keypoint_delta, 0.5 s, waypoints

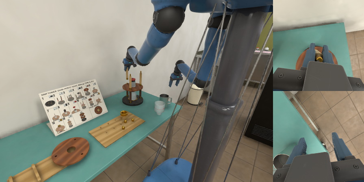R 363 496 1259, -9 97 24, 93 0 36, 65. L -90 357 1299, -24 85 47, 89 0 46, 19. Base. Camera 662, 0 41 91, 100 -1 0

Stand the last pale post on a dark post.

R500500500 L499532499483501492516501510
